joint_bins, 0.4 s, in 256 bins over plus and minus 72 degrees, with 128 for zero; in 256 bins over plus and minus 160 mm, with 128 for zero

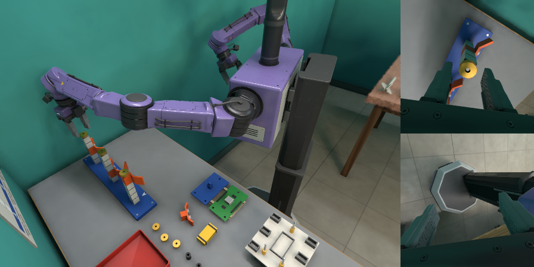R joints 151 59 36 136 -9 -108 10, 255 -222 192, -49 -1 -87, -86 16 48, 94. L joints 104 39 76 43 -41 -116 -135, 643 413 203, 0 0 -100, 4 -100 0, 46. Torso joints 714. Base. Camera -142 796 758, 40 -65 -64, -87 -49 -6

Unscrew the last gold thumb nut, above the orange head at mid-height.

128 128 128 128 128 128 128 255 126 129 127 130 127 131 126 125 128 128 128 128
